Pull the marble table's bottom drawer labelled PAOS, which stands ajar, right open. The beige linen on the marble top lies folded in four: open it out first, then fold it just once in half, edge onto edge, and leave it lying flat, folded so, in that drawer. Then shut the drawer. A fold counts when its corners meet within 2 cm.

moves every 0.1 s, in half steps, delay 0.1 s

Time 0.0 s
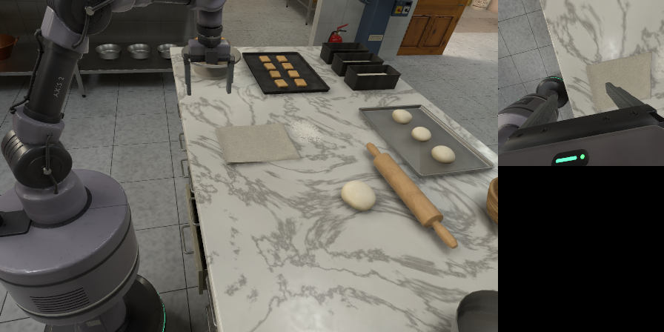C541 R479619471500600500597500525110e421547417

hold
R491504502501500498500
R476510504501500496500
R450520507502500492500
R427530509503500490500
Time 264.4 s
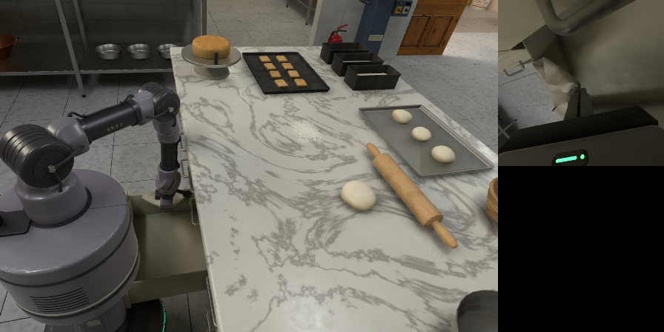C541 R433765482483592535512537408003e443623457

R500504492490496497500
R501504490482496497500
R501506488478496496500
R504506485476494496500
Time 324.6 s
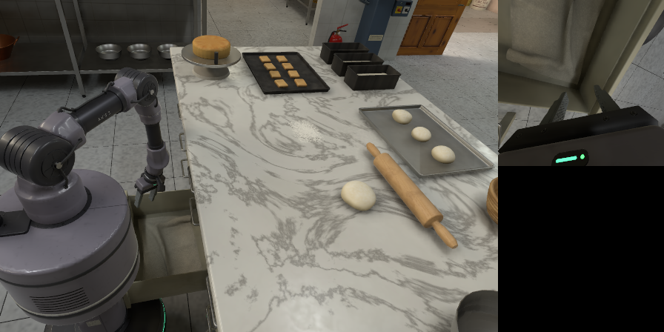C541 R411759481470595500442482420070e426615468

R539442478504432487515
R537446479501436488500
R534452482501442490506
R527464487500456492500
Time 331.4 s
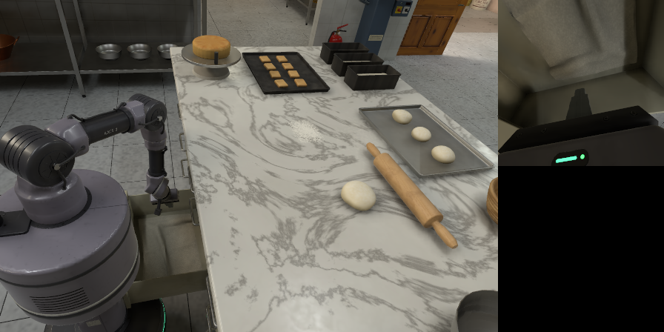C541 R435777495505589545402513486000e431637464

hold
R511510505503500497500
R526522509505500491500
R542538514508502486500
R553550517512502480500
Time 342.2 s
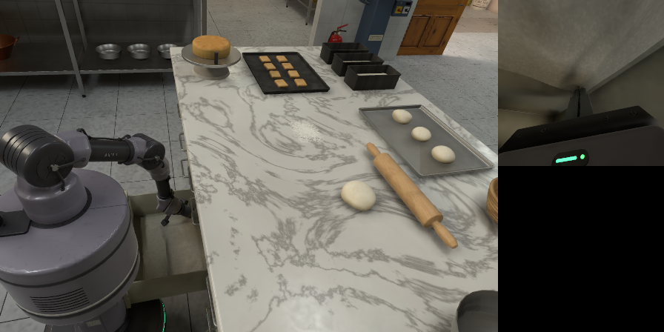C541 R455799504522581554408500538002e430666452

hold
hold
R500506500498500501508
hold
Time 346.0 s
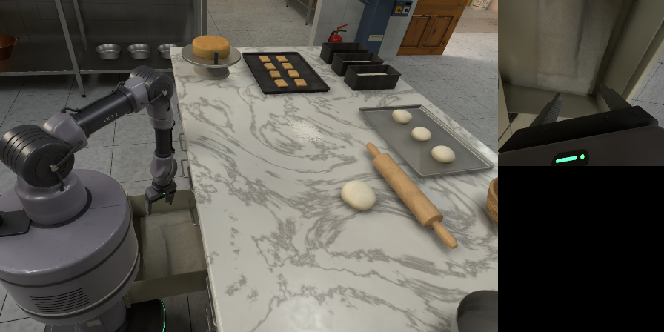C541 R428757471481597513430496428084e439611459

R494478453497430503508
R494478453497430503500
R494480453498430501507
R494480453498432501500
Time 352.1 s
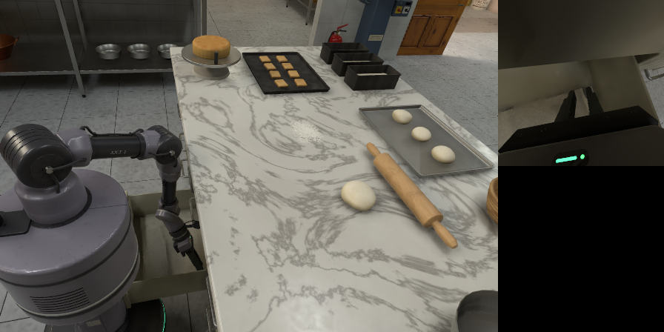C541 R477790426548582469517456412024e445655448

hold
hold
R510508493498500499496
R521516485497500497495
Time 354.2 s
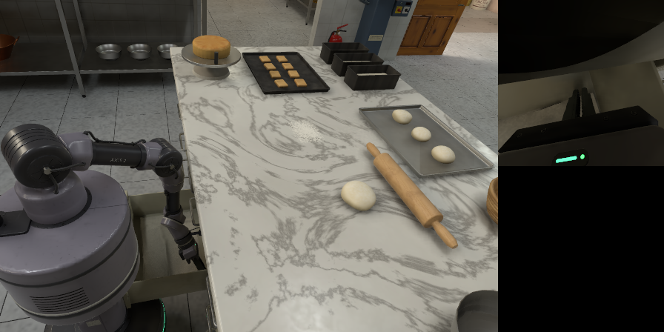C541 R483797423549581467517455412007e446663442

R500504500
hold
R499502502
hold
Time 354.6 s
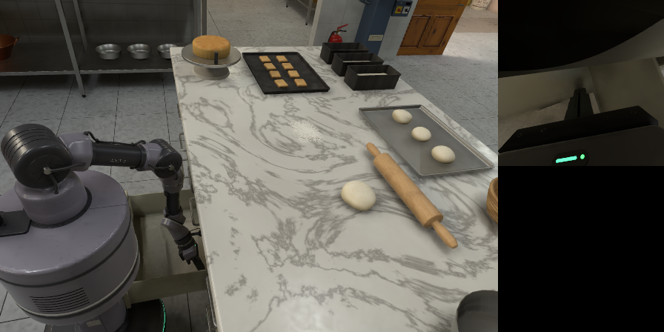C541 R482798423549581467517455412002e446663442

R501500498
R503496490497500497500
R505492481493502496500
R507494473490502497500
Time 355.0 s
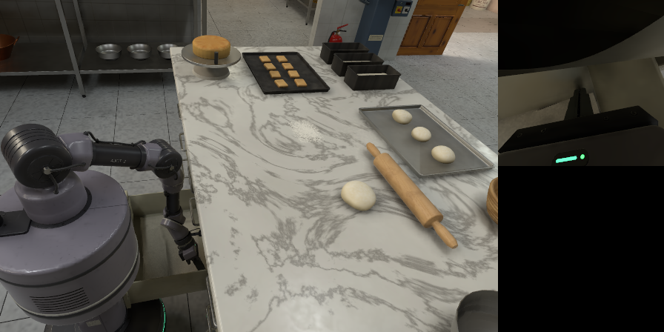C541 R483798422549581467517455412002e446663442

R508500471490502497500
R504506476493502496500
R502508484
hold
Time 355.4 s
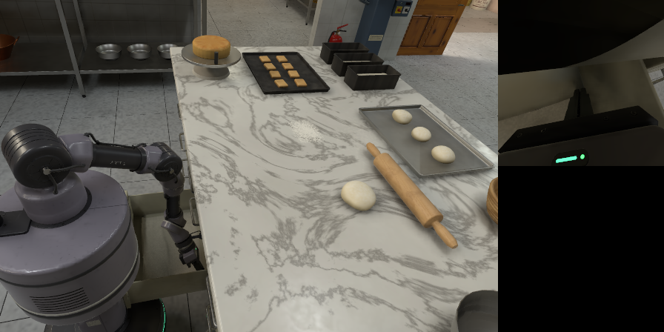C541 R484798416550577461514448415002e446666440

hold
hold
R499498502498500499512
R499496504
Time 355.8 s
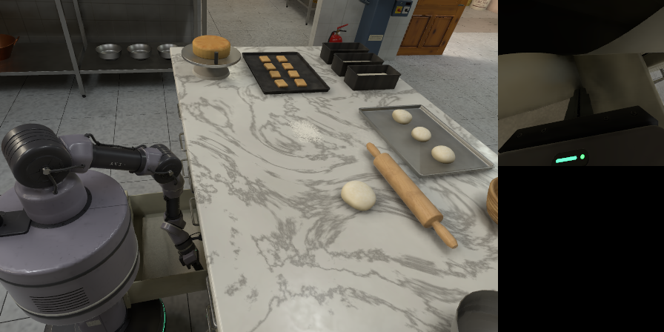C541 R484798416551577461514448416002e446666439

R498494506
R498496506
hold
R499498502
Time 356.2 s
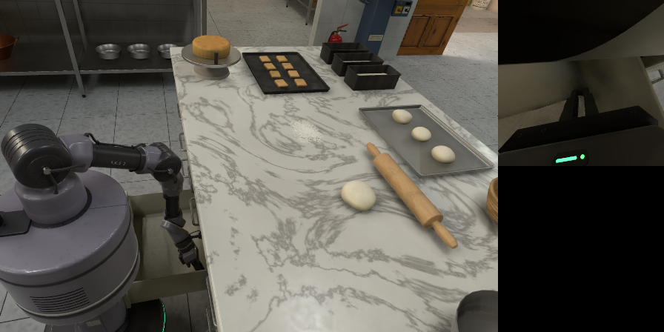C541 R484797417551576460514447416014e446666440

R497492503
R495484505
R490478507
R487476511
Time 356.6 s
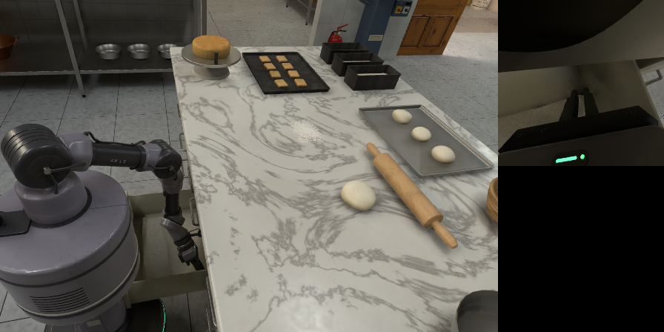C541 R483795417551576461514448416014e446664442

R479476517501500502500
R474478520501500504500
R474484518501502504500
R482488514
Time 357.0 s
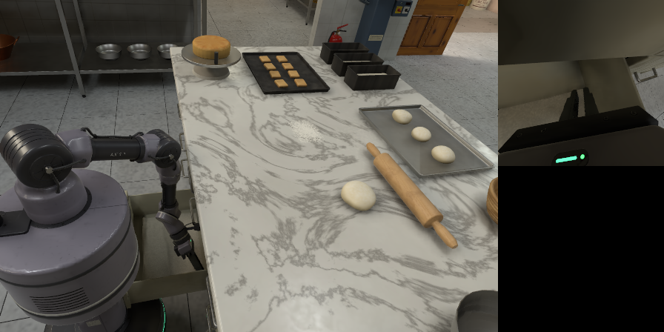C541 R478790421550578461515449416014e444658447

R490494507
R497498503499500502500
hold
hold
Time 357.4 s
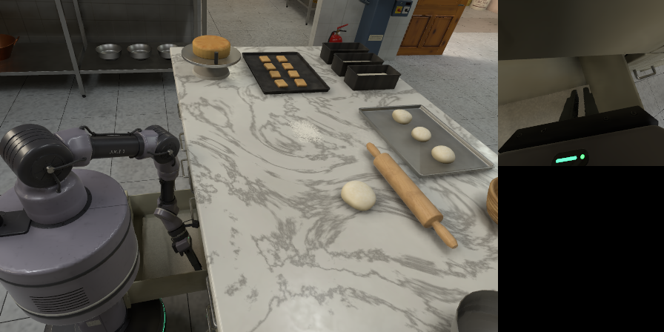C541 R476788423549578461515449415014e443655449

R491490504501500502506
R478478511503502505521
R462460518506504510500
R449442525506504514537
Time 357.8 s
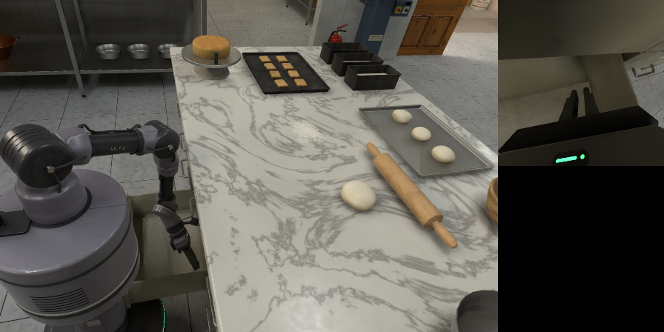C541 R474786424547580462516450415015e443652451

R441432527507504519500
R438430529507506521516
R436430530507506521500
R436430530507506521513
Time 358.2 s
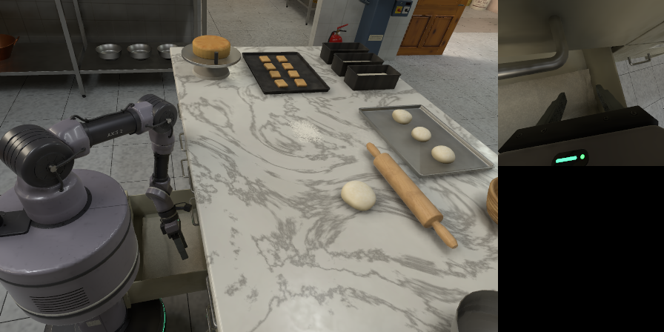C541 R462772430536587466519457412068e441634459

R437430532509506521500
R437430534508504523513
R436430536508504525500
R436430536510504525511
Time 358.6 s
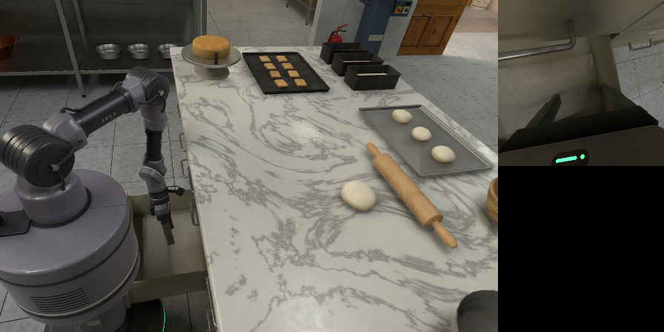C541 R448756437523593471522466409094e435614462

R438432537510504525500
R443438534510502524505
R456456523507502519500
R472472513505502514500
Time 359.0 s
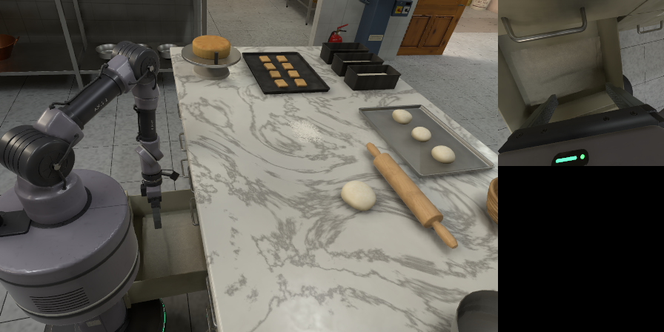C541 R434740447505597478525478406110e430595461

R484488504
R494498498
hold
hold
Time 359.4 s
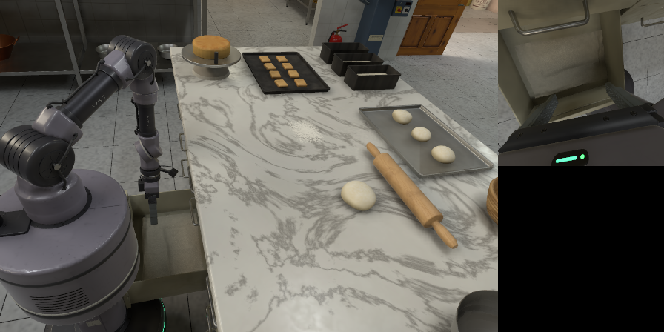C541 R431737448501598480526480405110e429591459

hold
R499512510501500502489
R499524520505500505475
R501534527506502508500
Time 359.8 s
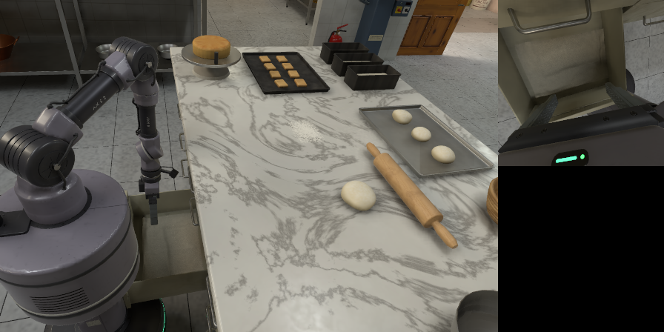C541 R431739449499598480526481405110e429592460

R500538531506502508460
R499538533508500508500
R499538533508500508483
R501540534508502508500
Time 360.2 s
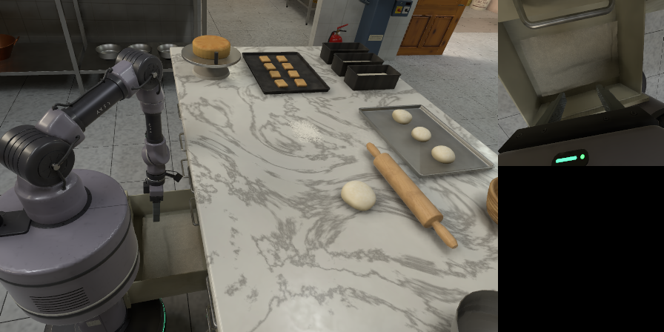C541 R430748456493599485526487404060e432600461

R501542535510502509484
R501542535510500509500
R502546538510500509480
R501562550516502511500
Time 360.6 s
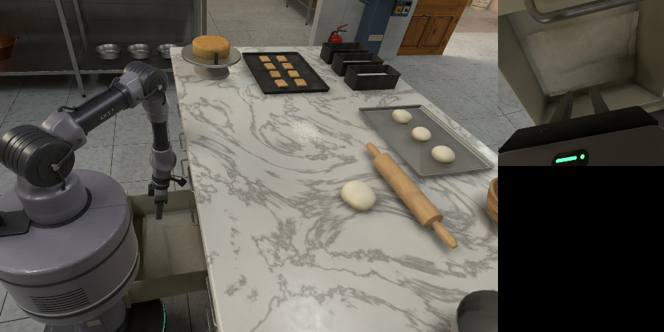C541 R430756462487599489526493404037e434609462

R504578561520502510493
R507586566523502506500
R507586564526502505497
R508586562529502502500
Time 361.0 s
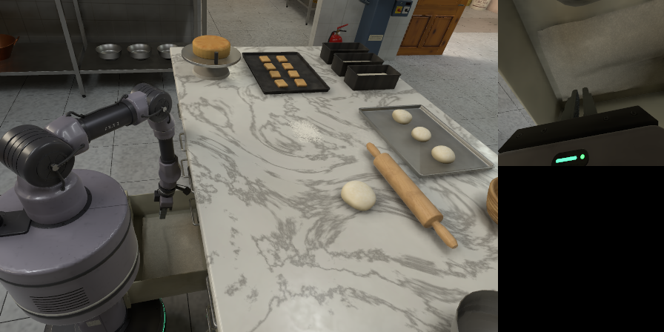C541 R430774476480598503525508403005e436626462

R510584563529504502495
R509576557527504501500
R508566546523502500500
R508552529515502500500
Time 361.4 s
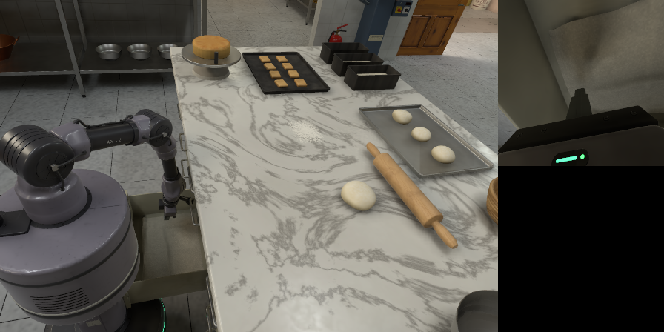C541 R431792487478595521523526406000e436647458

R506538514
R506528508
R505520505
R502512509
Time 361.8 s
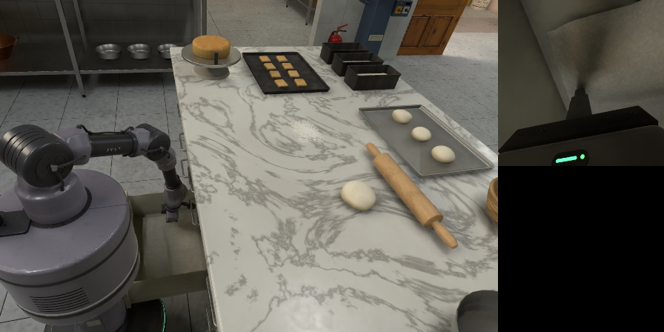C541 R432800490478594525522529407000e434658455

R499506512
R496504513
R494504513
hold
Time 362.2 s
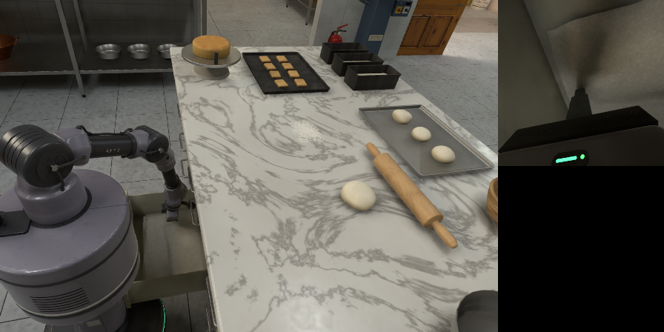C541 R432800492478594525522530407000e433660454

R499504504
hold
hold
R499488498
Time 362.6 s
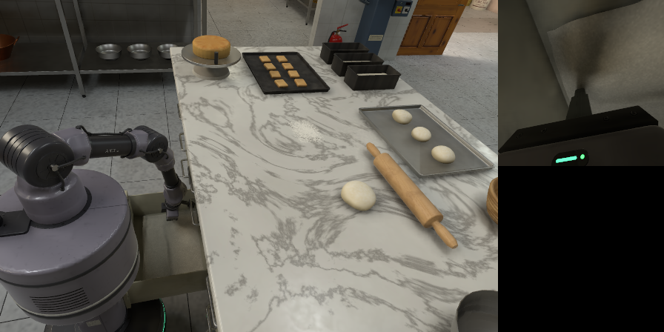C541 R432800493479594525522530407000e432660455

R498472491
R499460475494500498500
R500454456487498501500
R500454425473496501500
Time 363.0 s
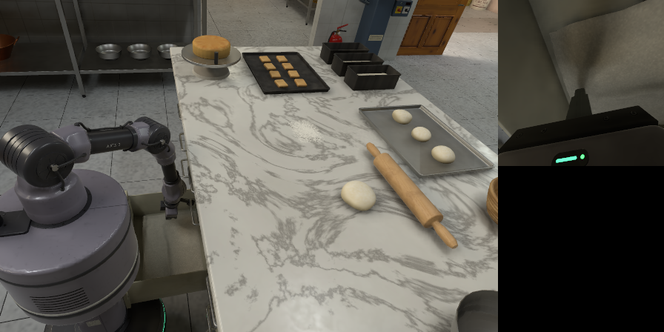C541 R432794490479595523522527406000e434653457

R503456401463496500500
R505464408465496499500
R504474424471496498500
R504478433474496497500
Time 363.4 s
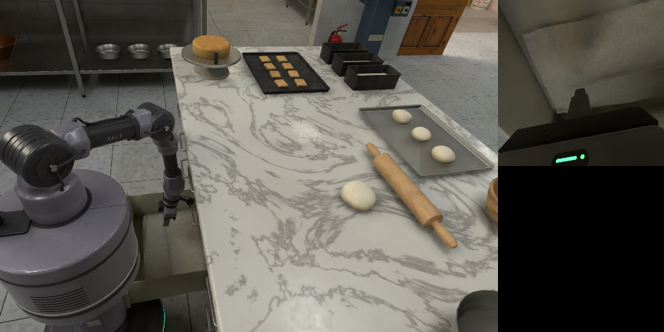C541 R433785472480598501525507403000e438641459

R505480437474496495500
R513488437475496493500
R521496439478496490500
R523498438479496486500
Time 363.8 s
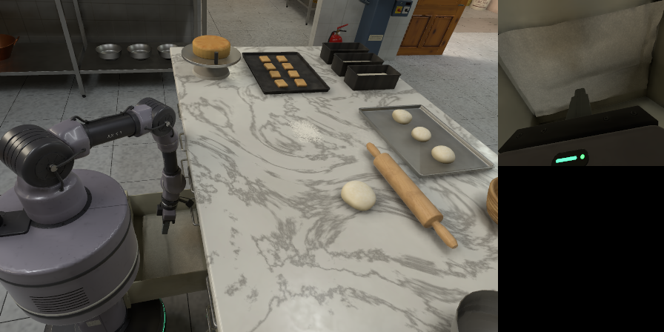C541 R435782460483598487527492404000e439637459

R523500438480496484500
R528504443480496482500
R533508447481494480500
R535510448483494479500
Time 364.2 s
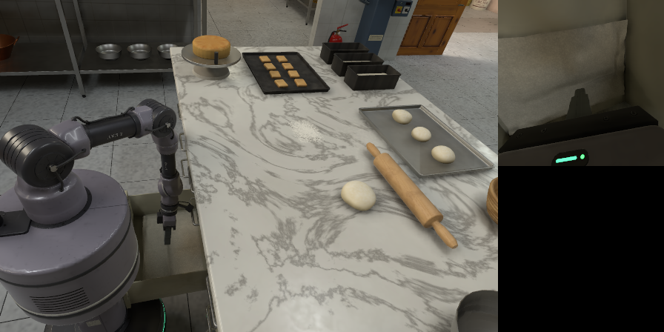C541 R441783446495596472528474407000e440638459

R538514446484494477500
R554518438483492470500
R574524435483490462500
R584528442487490457500
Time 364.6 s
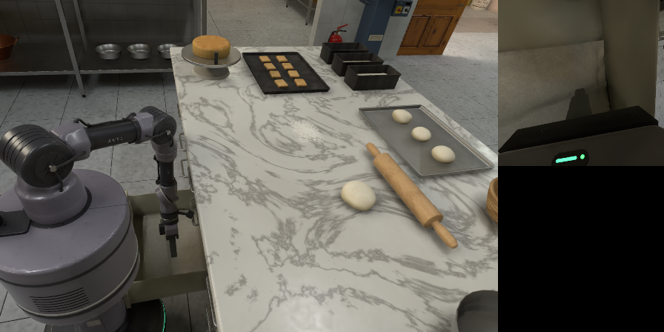C541 R451786433513591461526459413000e440643457

R584528451491490456500
R566520464496490463500
R543512479497492474500
R524506490498496485500
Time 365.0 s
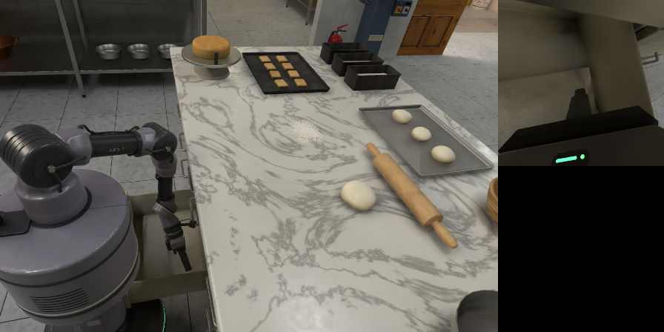C541 R465791423536583458520449416000e440655452

hold
hold
hold
R512506493499498496500
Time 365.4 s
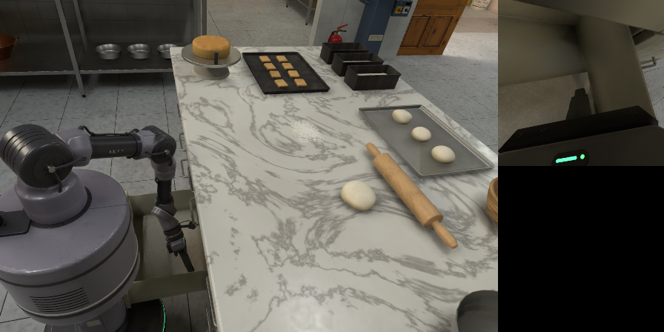C541 R468792422542580457518447417000e440657451

R525512486500498494500
R534516481501498490500
R537520477499496487500
R534518476
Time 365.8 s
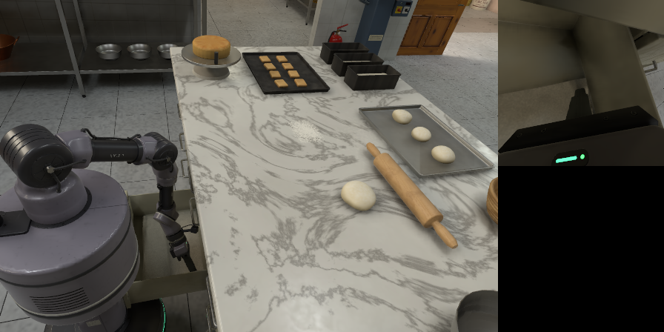C541 R473794419545578458516446417000e441661448

R523514477
R516514481
R510514488501500498500
R507506498
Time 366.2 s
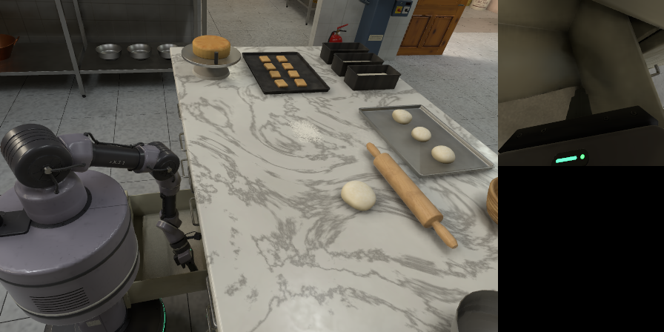C541 R479798414548577458515445418000e444666442

R508494502
R515492504
R520496503
R520502503
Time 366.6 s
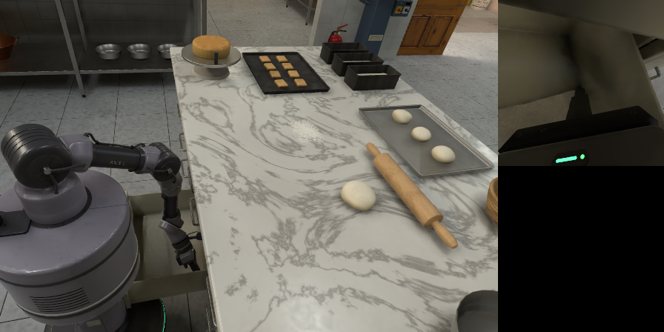C541 R481798415549576458515445418000e445666441

R517506505
R512508501
R506508500
hold
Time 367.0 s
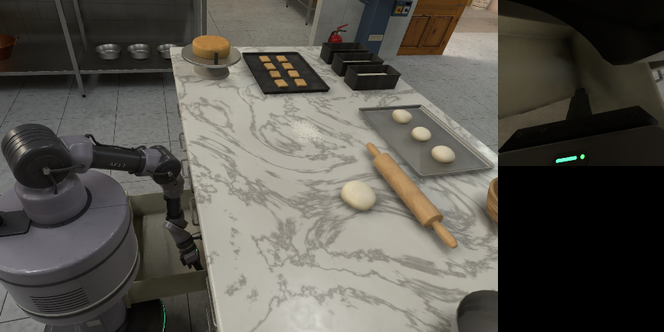C541 R485799415549576458515445418000e445667439

R499500502
R496492505
R492480508500500500510
R480470511501500502507
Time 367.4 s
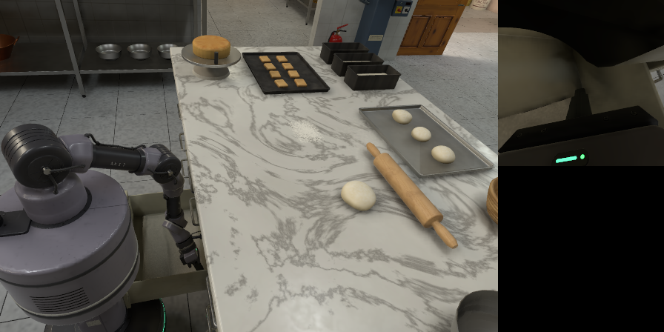C541 R484797416549576458515445418000e445667439

R470464519503500505519
R452462530505502512500
R435458540508504517528
R426456544509506519500
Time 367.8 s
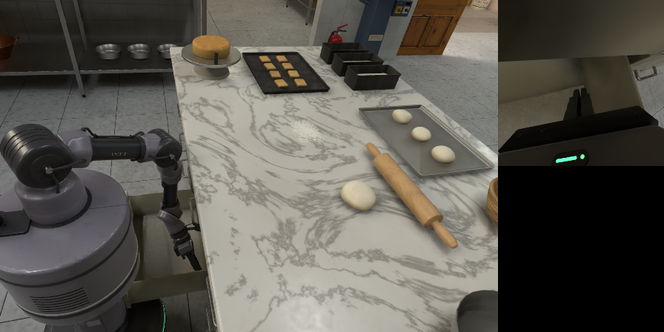C541 R475789421545580461518449416004e445657447

R426460542509504519526
R443468532506504516500
R461478520505504512500
R480490511
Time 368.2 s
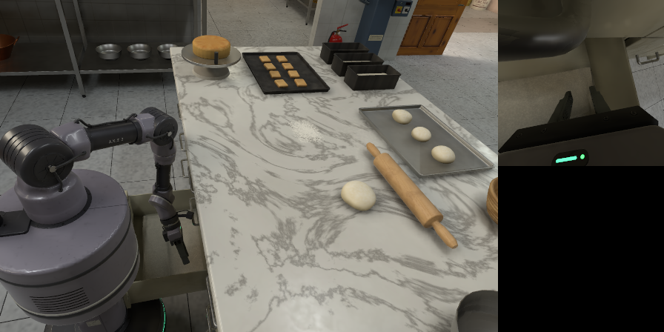C541 R462781429534587465521456413040e441643456

hold
R498500499
R498500499499500502500
hold
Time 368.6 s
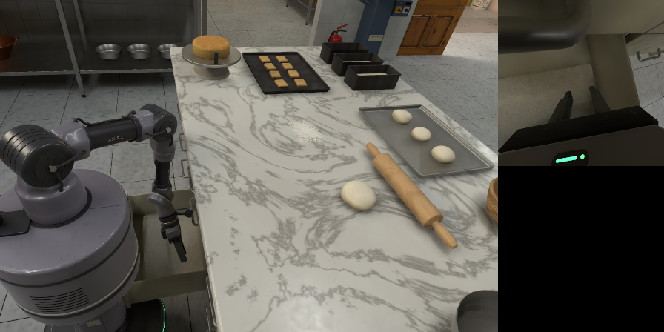C541 R460781430533588465521457412040e440641457

hold
R490490506499496502500
R478476513500492506500
R460454524499484510500
